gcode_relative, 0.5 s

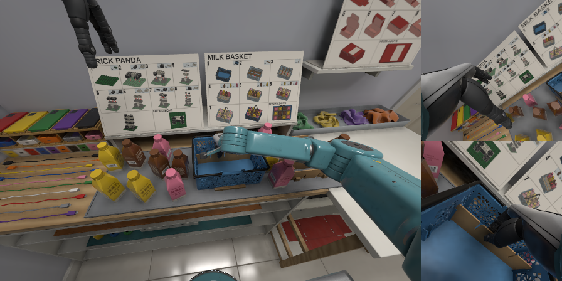R 542 -115 65, 6 -1 -100, 100 -5 6, 0, tips 15 40 124, 20 52 125, 4 52 124. L 542 148 441, 0 0 -100, -100 0 0, 96, tips 15 12 123, 21 -106 124, 4 -106 125. Camera 170 -15 514, 71 -13 -69, -18 -98 0

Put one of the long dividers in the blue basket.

T1 G91 G1 X0.1 Y0.3 Z-5.9
T1 M100 (thumb) 0.2 -3.1 2.0
T1 M100 (index) 0.5 2.8 1.3
T1 M100 (middle) -0.1 1.6 1.0
